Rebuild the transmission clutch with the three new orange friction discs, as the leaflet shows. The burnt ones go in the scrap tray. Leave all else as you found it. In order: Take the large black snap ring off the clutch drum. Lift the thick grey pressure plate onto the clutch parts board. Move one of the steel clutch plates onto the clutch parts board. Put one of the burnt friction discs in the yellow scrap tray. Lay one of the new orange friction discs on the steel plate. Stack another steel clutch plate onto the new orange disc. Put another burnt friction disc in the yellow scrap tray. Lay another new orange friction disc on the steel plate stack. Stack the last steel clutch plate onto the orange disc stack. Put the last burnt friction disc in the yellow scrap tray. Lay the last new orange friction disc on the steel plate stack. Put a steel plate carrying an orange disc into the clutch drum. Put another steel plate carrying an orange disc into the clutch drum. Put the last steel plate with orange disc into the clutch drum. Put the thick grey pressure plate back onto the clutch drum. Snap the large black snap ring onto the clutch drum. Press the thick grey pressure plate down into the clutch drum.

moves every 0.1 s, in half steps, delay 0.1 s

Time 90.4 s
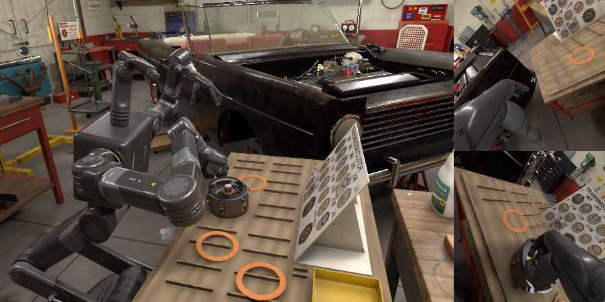C523 R485635502500600499594501535000t518536607i519558608m506543574r490541565l479539560e470602415 L471596611501600500401501511096t515512623i521394624m504394625r487393622l472396602e421610650

R510504539500494498500
R506512526
R501522513500496500500
R500522502
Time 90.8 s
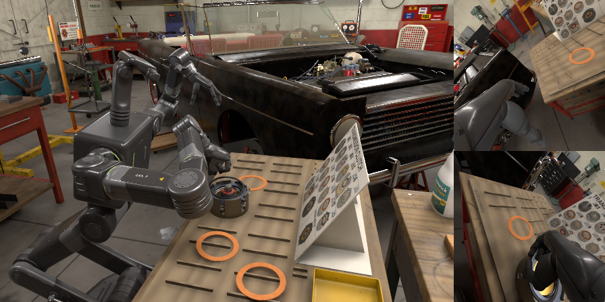C523 R487636510500600499592501538000t518536607i519558608m506543574r490540566l479539560e474602423 L471596611501600500401501511096t515512623i521394624m504394625r487393622l472396602e421610650

R500516498502500500500
R500506498
hold
hold
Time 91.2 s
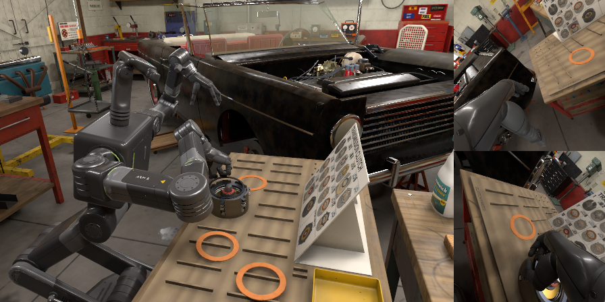C523 R488640511500600499592501539000t518536607i519558608m506543574r490540566l479539560e474604422 L471596610501600500401501511096t515512623i521394624m504394625r487393622l472396602e421610650

hold
R499498496
R499500494
R502500492
R502500490
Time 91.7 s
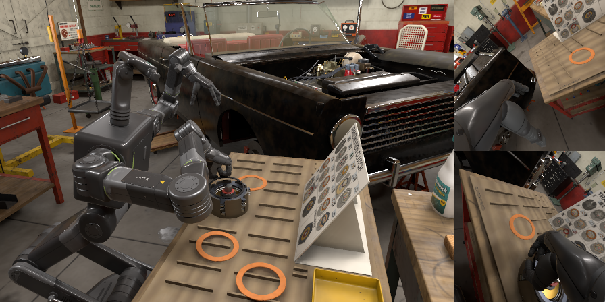C523 R488640510500600499592501539000t518536607i519558608m506543574r490540566l479539560e474605422 L471596611501600500401501511096t515512623i521394624m504394625r487393622l472396602e421610650

R502498490
R500498492
R499498494
R500498492
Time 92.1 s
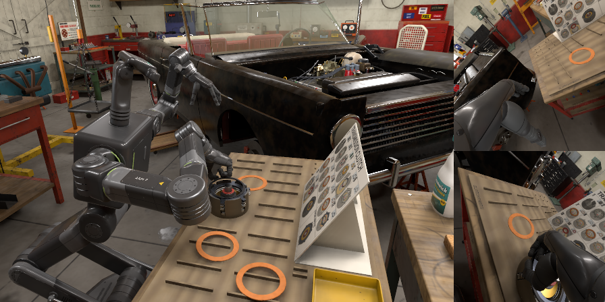C523 R489640509500600499592501539000t518536607i519558608m506543574r490540566l479539560e473605420 L471596611501600500401501511096t515512623i521394624m504394625r487393622l472396602e421610650

R500498492
R500498492
R502500492
R502500492
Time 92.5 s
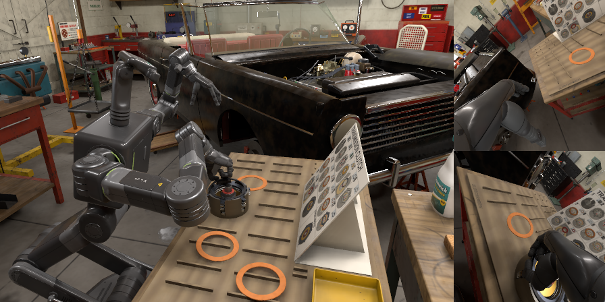C523 R489640507500600500592501539000t518536607i519558608m506543574r490540566l479539560e472605419 L471596611501600500401501511096t515512623i521394624m504394625r487393622l472396602e421610650

R502498492
R500498492
R500498492
R499500494
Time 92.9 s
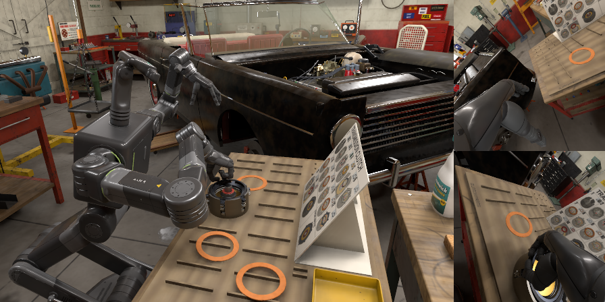C523 R490640506500600499592501539000t518536607i519558608m506543574r490540566l479539560e471605418 L471596611501600500401501511096t515512623i521394624m504394625r487393622l472396602e421610650

hold
R498498498
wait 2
R498492498
R497482497
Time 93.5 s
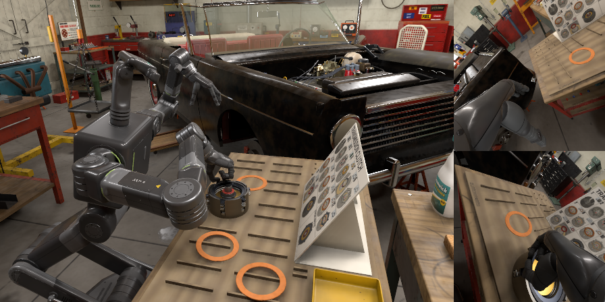C523 R490640506500600499592501539000t518536607i519558608m506543574r490540566l479539560e471605417 L471596611501600500401501511096t515512623i521394624m504394625r487393622l472396602e421610650

R495470493
R492462488500502500500
R486462472500506500500
R479468458500508500500
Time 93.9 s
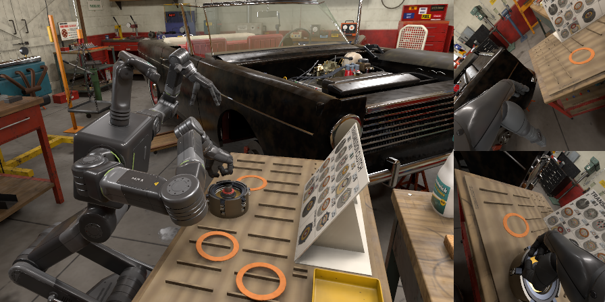C523 R489634504500600500592501538000t518536607i519558608m506543574r490540566l479539560e471603416 L471596611501600500401501511096t515512623i521394624m504394625r487393622l472396602e421610650

R476474445500512500500
R475478439500512500500
R474482443500512500500
R477486450500510500500
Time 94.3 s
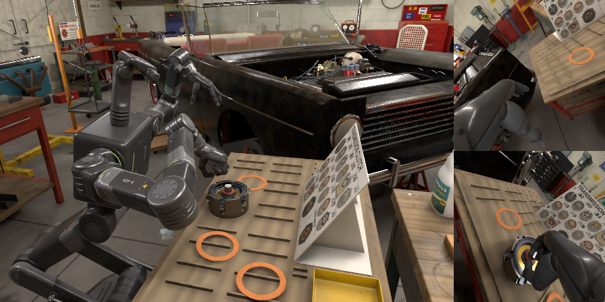C523 R484630493500600500595500531000t518536607i519558608m506543574r490540566l479539560e465600409 L471596610501600500401501511096t515512623i521394624m504394625r487393622l472396602e421610650

R481490465498508500500
R487494476
R494494490500502500500
hold
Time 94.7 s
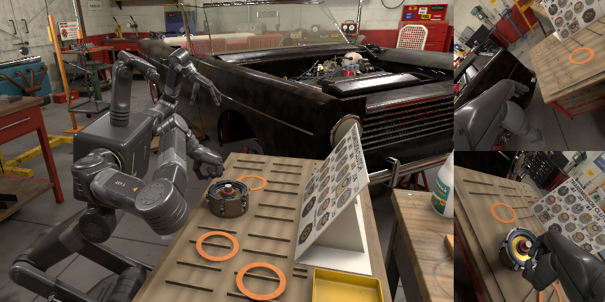C523 R481628487500600499597500526000t518536607i519558608m506543574r490540566l479539560e460598403 L471596611501600500401501511096t515512623i521394624m504394625r487393622l472396602e421610650

R498498498
hold
hold
Rt500499501i499501502m500500501
Rt500492509i498511511m499501510
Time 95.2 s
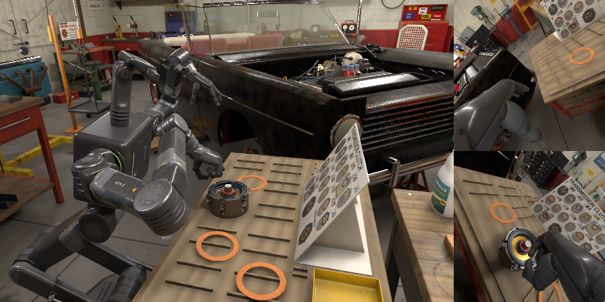C523 R481628487500600500597500526000t518536607i519558608m506543574r490540566l479539560e460598403 L471596611501600500401501511096t515512623i521394624m504394625r487393622l472396602e421610650

Rt500476517i498527517m498514535
Rt499461515i502539513m499537546
Rt499466507i506531504m499557536
Rt498476499i506516499m501547515
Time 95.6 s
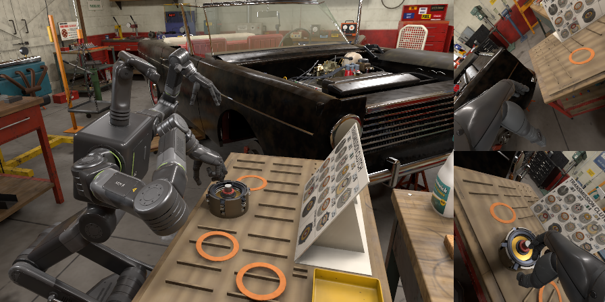C523 R481628487500600499597500526062t517504625i518594626m504568618r490540566l479539560e460598403 L471596611501600500401501511096t515512623i521394624m504394625r487393622l472396602e421610650

Rt498489498i504508498m502526502
Rm502510499
hold
hold
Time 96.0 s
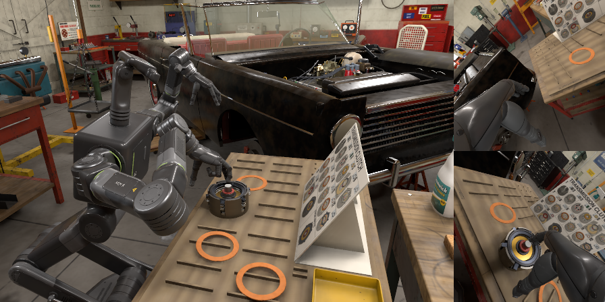C523 R481628487500600499597500526096t515488623i523606624m507606625r490540566l479539560e460598403 L471596611501600500401501511096t515512623i521394624m504394625r487393622l472396602e421610650

R498502500t500505501i500490501m500494500
R498506498t500511501i500484501m500488500
R498508498t500513501i500486501m500487500
R497506497t500513500i501488500m500488500
R496506499t500512500i501487500m500488500
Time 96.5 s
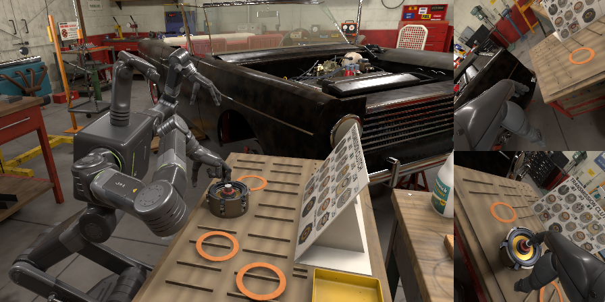C523 R481629487500600499597500526080t515498624i523591625m507595625r490540566l479539560e460599403 L471596611501600500401501511096t515512623i521394624m504394625r487393622l472396602e421610650

R498506500t500513500i500488500m500488500
R498508498t500512500i500495500m500488500
R498508498t500509500i500495500m500495500
R498508498t500503500i500497500m500495500
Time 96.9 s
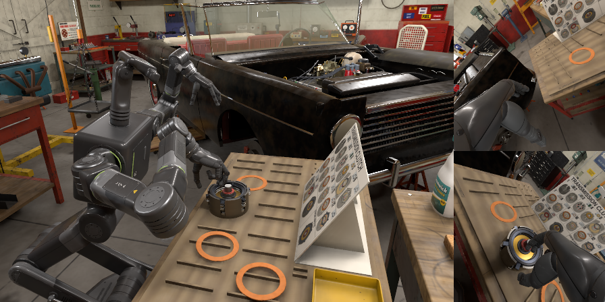C523 R481631487500600500597500526050t515514624i524577625m506580625r490540566l479539560e460600402 L471596611501600500401501511096t515512623i521394624m504394625r487393622l472396602e421610650

R498506500t500503500m500497500
R498506498t500503500i500498500
R498506498t500501500i500499500
Ri500501500
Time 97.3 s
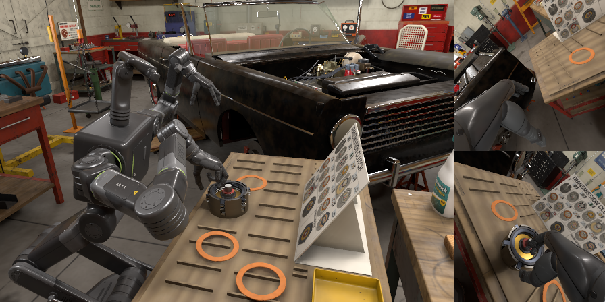C523 R481632487500600500597500526041t515519624i524574625m506575625r490540566l479539560e460601402 L471596611501600500401501511096t515512623i521394624m504394625r487393622l472396602e421610650

Ri500501500
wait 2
R498500498t500501500i500499500
R498502498500502500500t500508499i499496500m500497500r500500499l500500499
R498504498t500502500i500498500m500498500r501500500l501500500
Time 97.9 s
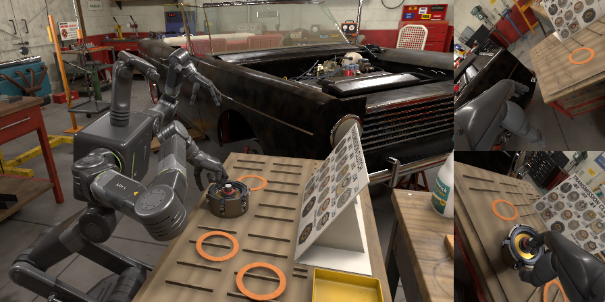C523 R481633487500600499597500526041t515519624i524574625m506575625r490540566l479539560e460602402 L471596611501600500401501511096t515512623i521394624m504394625r487393622l472396602e421610650

R498504498500502500500t500506499i500497499m500497499r500500499
R498506498500504500500t500499500i501500500m500499500r500500501l500500501
R498506498
R498508498500504500500i500501501
